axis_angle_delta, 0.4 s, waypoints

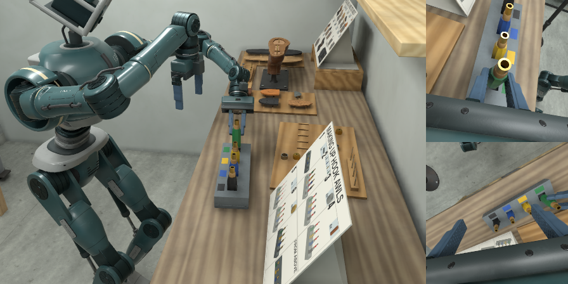R 417 2 1114, 0 0 -100, 0 100 0, 110. L 494 183 931, 23 -67 -71, -95 -32 0, 28. Base. Camera 938 -950 1565, -37 79 -48, 91 42 -2

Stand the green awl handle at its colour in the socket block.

right position: 0.0 0.0 0.0
left position: -0.1 0.1 -1.4; rotation: 0.54 -0.48 -0.69 0.5; gripper: 1.7
base: 0.0 0.0 0.0
